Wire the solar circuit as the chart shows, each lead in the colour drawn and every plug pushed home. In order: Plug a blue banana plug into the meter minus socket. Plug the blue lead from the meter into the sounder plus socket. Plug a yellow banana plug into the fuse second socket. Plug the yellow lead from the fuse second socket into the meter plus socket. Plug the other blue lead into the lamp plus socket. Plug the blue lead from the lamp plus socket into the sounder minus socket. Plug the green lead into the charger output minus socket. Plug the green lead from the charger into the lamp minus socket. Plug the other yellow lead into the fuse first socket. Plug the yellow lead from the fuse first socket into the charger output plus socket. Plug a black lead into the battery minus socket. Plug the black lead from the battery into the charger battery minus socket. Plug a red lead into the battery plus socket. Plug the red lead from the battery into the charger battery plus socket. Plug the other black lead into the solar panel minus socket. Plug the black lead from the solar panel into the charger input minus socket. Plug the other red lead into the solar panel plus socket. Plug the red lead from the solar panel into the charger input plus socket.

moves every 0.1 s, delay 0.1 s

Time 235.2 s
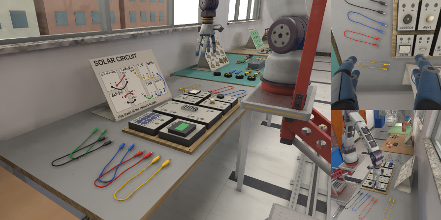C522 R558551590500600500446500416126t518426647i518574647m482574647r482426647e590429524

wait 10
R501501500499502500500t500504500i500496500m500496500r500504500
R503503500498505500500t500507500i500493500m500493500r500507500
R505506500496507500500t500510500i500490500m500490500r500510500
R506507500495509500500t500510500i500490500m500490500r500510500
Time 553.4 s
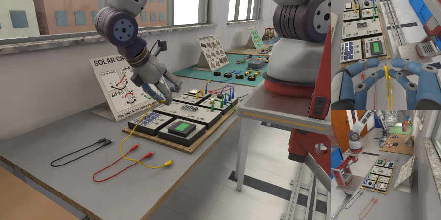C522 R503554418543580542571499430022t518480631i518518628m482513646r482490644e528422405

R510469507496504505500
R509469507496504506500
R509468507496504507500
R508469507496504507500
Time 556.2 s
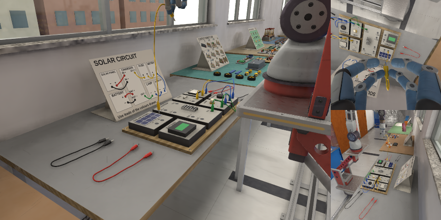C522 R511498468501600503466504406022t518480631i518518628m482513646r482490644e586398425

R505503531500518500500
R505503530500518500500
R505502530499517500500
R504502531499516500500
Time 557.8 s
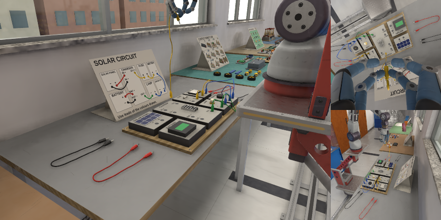C522 R516502503502600498417501445022t518480631i518518628m482513646r482490644e575401442

hold
hold
hold
hold
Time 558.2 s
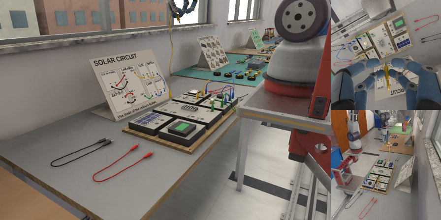C522 R516502503501600498416500445022t518480631i518518628m482513646r482490644e575401441

hold
hold
hold
hold
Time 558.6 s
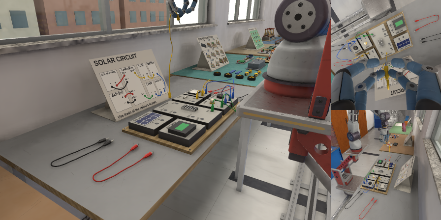C522 R516502503501600498416500445022t518480631i518518628m482513646r482490644e575401441

hold
hold
hold
hold
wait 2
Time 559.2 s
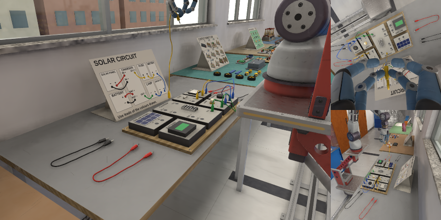C522 R516502503501600498416500445022t518480631i518518628m482513646r482490644e575401441

hold
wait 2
R499502498
R499505497499500499500
R499508495
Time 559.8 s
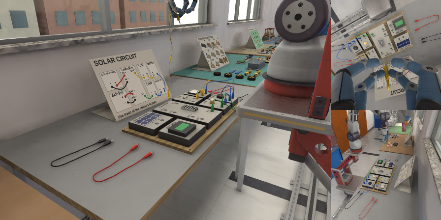C522 R516502503501600498417500445022t518480631i518518628m482513646r482490644e575401442

R499510495499500499500
R500512494498500501500
R500516495498501502500
R502519499499503504500
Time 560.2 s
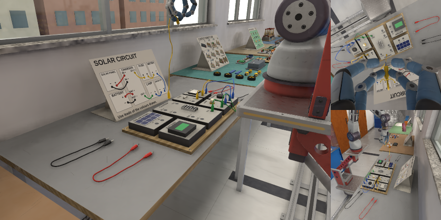C522 R516506501502600496416499445022t518480631i518518628m482513646r482490644e574402443

R502522502499505506500
R504526507500507509500
R504528508501509510500
R505529509502510510500
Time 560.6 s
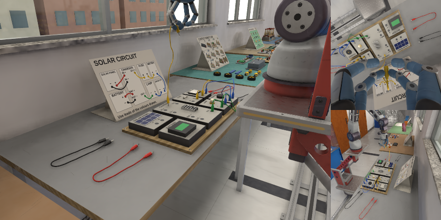C522 R517516502492600495413490452022t518480631i518518628m482513646r482490644e574402445

R505528509502510509500
R505529510503510507500
R505529511503510506500
R506528510503509505500
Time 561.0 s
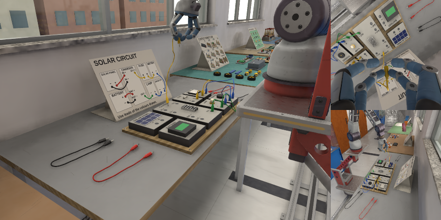C522 R518528506480598500408482464022t518480631i518518628m482513646r482490644e573404450

R508526510502508503500
R508526510501508501500
R508527511500507500500
R509527510500506500500
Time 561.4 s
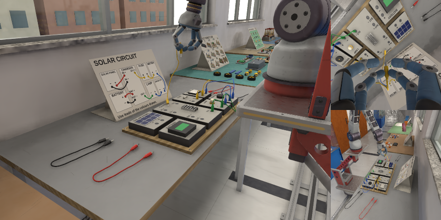C522 R521539511477597504406479475022t518480631i518518628m482513646r482490644e570407458

R509527509500506500500
R509527509500506499500
R509527509500506499500
R508527509500506499500
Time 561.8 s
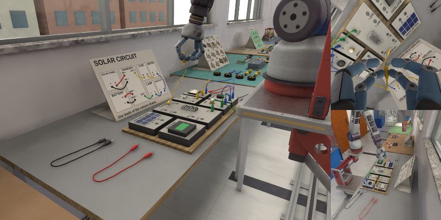C522 R525550515478597506404479483022t518480631i518518628m482513646r482490644e567412466

R508527508501506498500
R509527508502506498500
R509527508504506498500
R508527509507506498500
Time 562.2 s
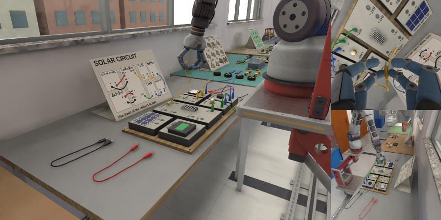C522 R528561518481598509402481490022t518480631i518518628m482513646r482490644e563417474

R505527508509506497500
R506525507510506496500
R506524507510506497500
R506522508511506497500
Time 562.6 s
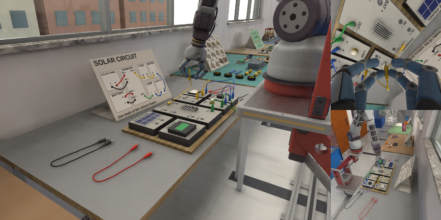C522 R531571522486596522401486497022t518480631i518518628m482513646r482490644e557424480

R505522508511505497500
R505522507510505497500
R505523507510504497500
R505522506510503497500
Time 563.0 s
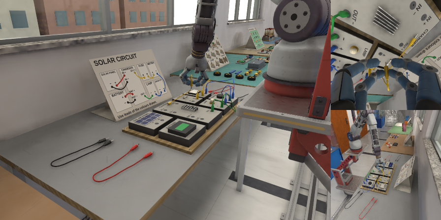C522 R533580526492593536401490502022t518480631i518518628m482513646r482490644e550432485

R505520505509503497500
R504518504506502497500
R503517503504501498500
R501515502503501499500
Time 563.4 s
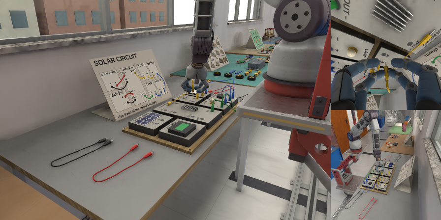C522 R535588528497589546400494505022t518480631i518518628m482513646r482490644e544440489

R500512500
R500509500
R500507500
R500504501
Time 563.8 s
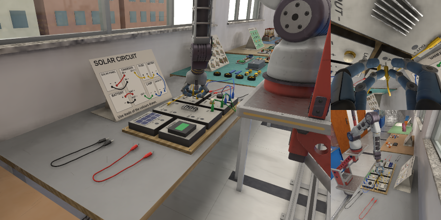C522 R535593528497588548400494506022t518480631i518518628m482513646r482490644e542444491

hold
hold
hold
hold
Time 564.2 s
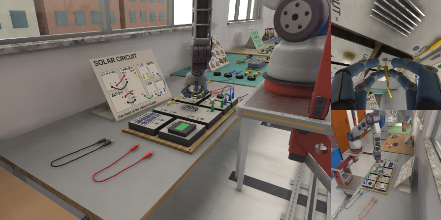C522 R535594528497588548400494505022t518480631i518518628m482513646r482490644e542445491

hold
hold
hold
R500501500
R500503500
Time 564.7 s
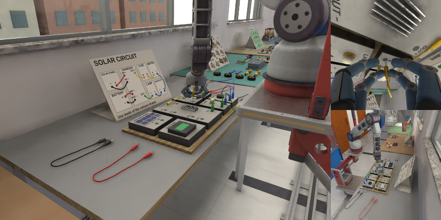C522 R535594528497588548400494505022t518480631i518518628m482513646r482490644e542445491

R501504500499500499500
R502504499
R501503499
R500503500
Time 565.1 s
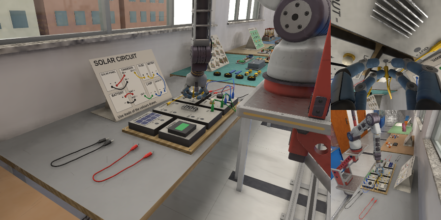C522 R536595528498588547400495506022t518480631i518518628m482513646r482490644e542446492

R499502501
R500502500
R500502500
R500502500
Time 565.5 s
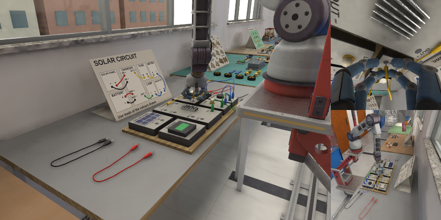C522 R536596528498588547400495506022t518480631i518518628m482513646r482490644e541447493

R500502501
R500503500
hold
hold
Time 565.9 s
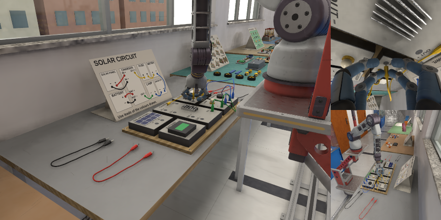C522 R536597528498588547400495505022t518480631i518518628m482513646r482490644e541448493

hold
R500502500
R500503500
R500504500
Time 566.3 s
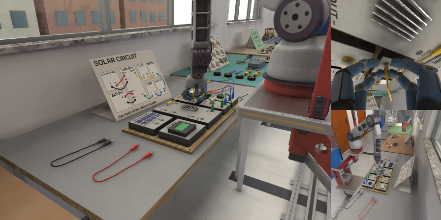C522 R536597528498588547400495505022t518480631i518518628m482513646r482490644e541448493

R500504500
R500504500
R500504500
hold
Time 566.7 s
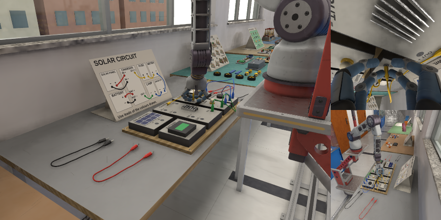C522 R536599528498588547400495506022t518480631i518518628m482513646r482490644e540449494

hold
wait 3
Rm500508500r500493499
Rm500508499
Rr500493499
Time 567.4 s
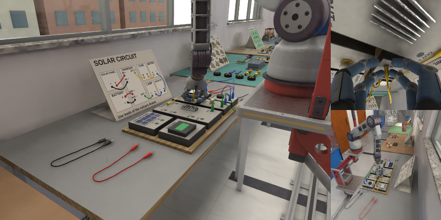C522 R536599528498588547400495506022t518480631i518518628m482517646r482487643e540450494

Rm500504500r500491501
Rm500500501r500496502
Rm500498501r500499503
hold
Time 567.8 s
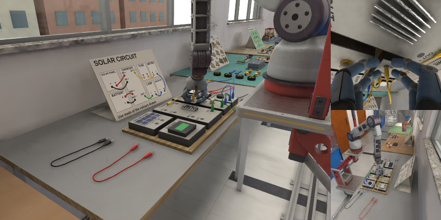C522 R536599528498588547400495506022t518480630i518518628m482520646r482480645e540450494

hold
Rr500501501
hold
hold
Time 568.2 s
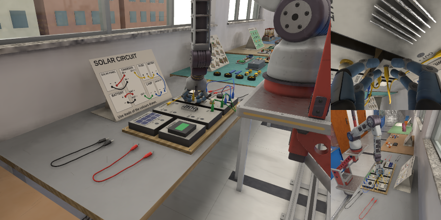C522 R536599528498588547400495506022t518480631i518518628m482518646r482481647e540449494

R499497500498500500500
R499495501497500499500
R500492502495500498500
R501491501494500497500
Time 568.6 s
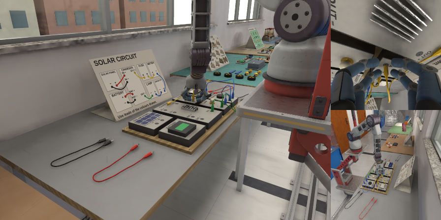C522 R535597528499590544400497506022t518480631i518518628m482518646r482482647e542447493

R501491501494500497500
R500494501495500498500
R499497501
hold
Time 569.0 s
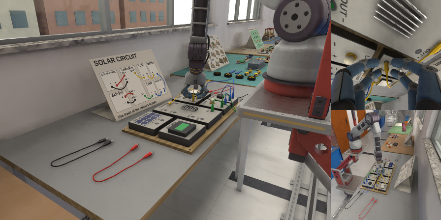C522 R536595529502593538400500506022t518480631i518518628m482518646r482482647e544444492

hold
hold
Rm500493501r500509500
Rm500491500
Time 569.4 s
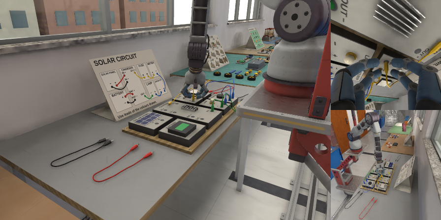C522 R536595529502593538400500506022t518480631i518518628m482517646r482483647e544443492

Rm500491499r500510499
Rm500492499r500507499
Rm500492498r500506498
Rm500489497r500509497
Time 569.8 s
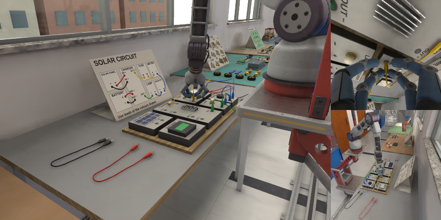C522 R536595529502593538400500506022t518480631i518518628m482510647r482490647e544443492

Rm500487495r500512495
Rm500486494r500515493
Rm500485493
Rr500515493
hold
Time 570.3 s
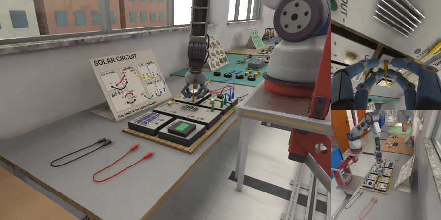C522 R536595529502593538400500506022t518480630i518518628m482509647r482491647e544443492

hold
R501502499
R501503499
R500504500
R500505500
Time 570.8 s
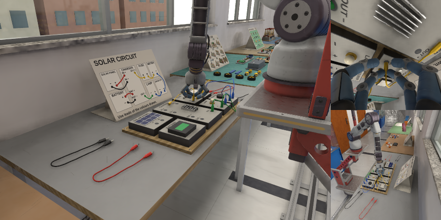C522 R536595529502592538400500506022t518480630i518518628m482509647r482491647e544444492

R500506500
R501506499m500496499r500504499
R500507499m500494498r500507498
R500507499m500491496r500510496
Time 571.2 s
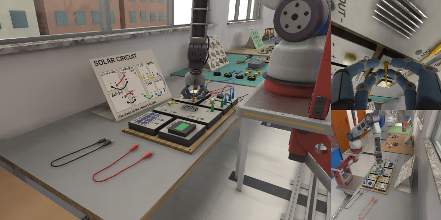C522 R536596529502592538400500506022t518480630i518518628m482510647r482490647e543445492

R500507500m500487495r500513495
R501507500m500485494r500514494
Rr500514494
hold
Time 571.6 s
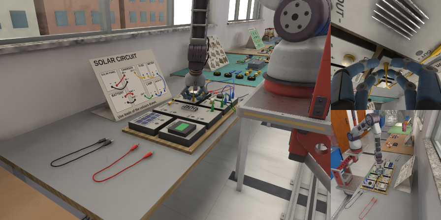C522 R536597529502592539400500506022t518480630i518518628m482510646r482491646e543446493

hold
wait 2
R501503500
R501501500
R501499500
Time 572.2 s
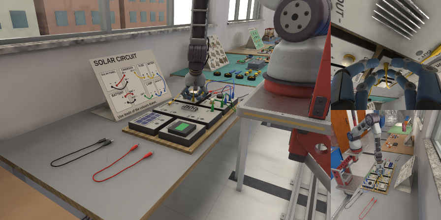C522 R536597529502592539400500506022t518480630i518518628m482510646r482491646e543445493

R501497500
R501497500m500495498r500504499
Rm500492497r500506498
Rm500488495r500508498
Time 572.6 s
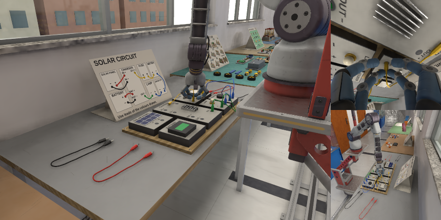C522 R536596529502593538400500506022t518480631i518518628m482510647r482491646e544444492

R500499500m500485493r500510496
Rr500512495
Rm500485493r500513493
Rm500498497r500499498
Rm500506499r500493499
Rm500507499r500493499
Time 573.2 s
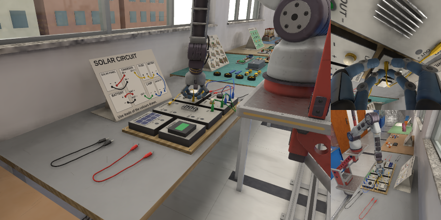C522 R536596529502593538400500506022t518480630i518518628m482511646r482490645e544444492

Rm500508500r500491500
Rm500506501r500494501
Rm500503501r500497501
Rm500500501
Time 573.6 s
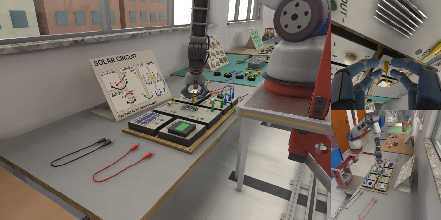C522 R536595529502593538400500506022t518480630i518518628m482518647r482482646e544444492

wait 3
R500495498
R500489497
R499483495
R498481493499501501500
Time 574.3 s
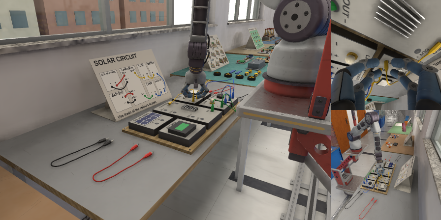C522 R536593528502593538400500506022t518480630i518518628m482518647r482482646e545441490

R496477492496503504500
R494477491493505508500
R490481493490507510500
R487487495489508511500
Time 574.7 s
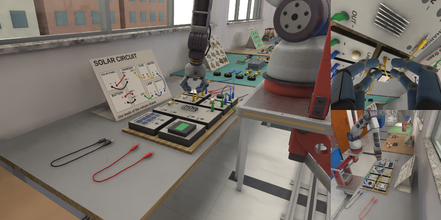C522 R534584524497595532401493511022t518480631i518518628m482518647r482482646e550432485

R485489498487509511500
R487490498486509511500
R485489499486508512500
R484489498485508511500
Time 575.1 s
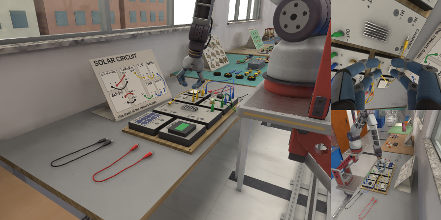C522 R528579522485598516405482525022t518480631i518518628m482518647r482482646e555429485

R483489499485507510500
R485490499484507509500
R487493499484506509500
R488496500483505508500
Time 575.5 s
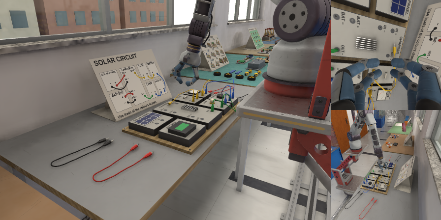C522 R521575521473596497411476540022t518480631i518518628m482518647r482482646e558430488

R490501502483503507500
R491503503483502507500
R492506503483502507500
R491506503483501506500
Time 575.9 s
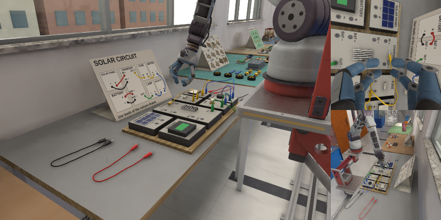C522 R517575521464590476415479549022t518480631i518518628m482518647r482482646e560437496

R492507503482500506500
R492507503482500506500
R493507504483499506500
R492507504484498505500
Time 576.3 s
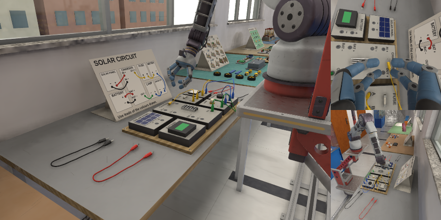C522 R513578522457578455417485554022t518480631i518518628m482518647r482482646e560449505

R492508504484497505500
R492508504483497504500
R492508504484496504500
R491508504485495504500
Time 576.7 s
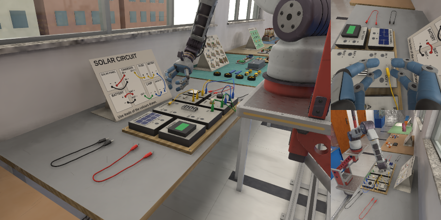C522 R510580523455563437415493553022t518480631i518518628m482518647r482482646e558465512

R491509503486494504500
R493510503487494503500
R495513502489495502500
R498516501492496502500
